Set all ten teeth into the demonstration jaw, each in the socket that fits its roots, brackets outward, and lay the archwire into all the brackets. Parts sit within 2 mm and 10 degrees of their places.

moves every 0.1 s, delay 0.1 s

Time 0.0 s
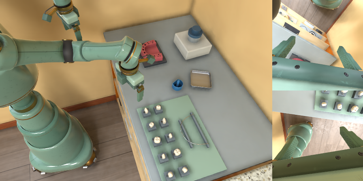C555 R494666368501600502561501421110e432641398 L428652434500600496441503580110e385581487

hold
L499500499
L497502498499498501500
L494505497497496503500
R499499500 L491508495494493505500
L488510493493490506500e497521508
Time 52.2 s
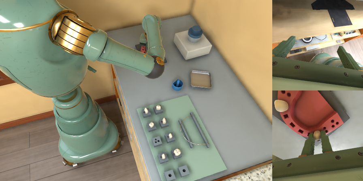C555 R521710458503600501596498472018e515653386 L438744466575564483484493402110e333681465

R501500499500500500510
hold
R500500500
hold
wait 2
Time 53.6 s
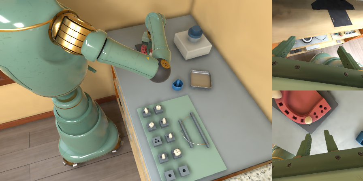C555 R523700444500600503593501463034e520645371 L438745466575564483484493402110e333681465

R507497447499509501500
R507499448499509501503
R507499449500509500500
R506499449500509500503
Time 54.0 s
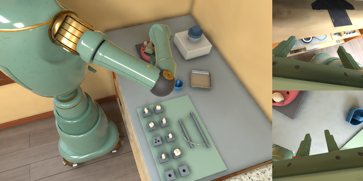C555 R527699421500600503587501451037e519633350 L438745466575564483484493402110e333681465

R506498448499509500500
R507498447499509501500
R507498447500509501500
R507499448500509500503
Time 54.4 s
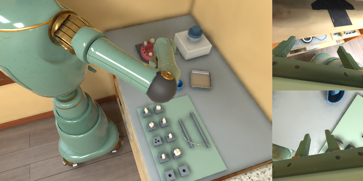C555 R530698398500600502580501439039e515612336 L438744466575564483484493402110e333681465

R507499448500509500500
R506500449500509500500
R506501449500510500500
R507501450500509500500
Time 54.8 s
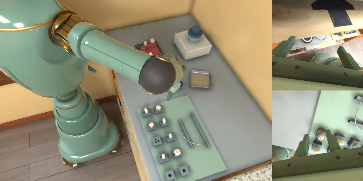C555 R533699376501600502570501429042e510592331 L438745466575564483484493402110e333681465

R508500449500509500500
R507501448500509501500
R507501448499509501500
R507501448499509500500
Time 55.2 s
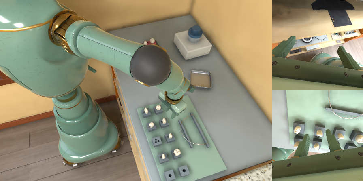C555 R537699353500600502560501420042e506584330 L438744466575564483484493402110e333681465

R507500448500509500500
R506501449500509500500
R507501452500508500500
R507503456499508500500
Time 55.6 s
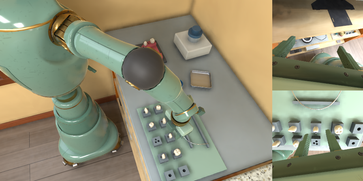C555 R540700331501600502549502413042e501584325 L438744466575564483484493402110e333681465

R506506464499506500500
R504509472500504500500
R502511485500503499500
R500511495
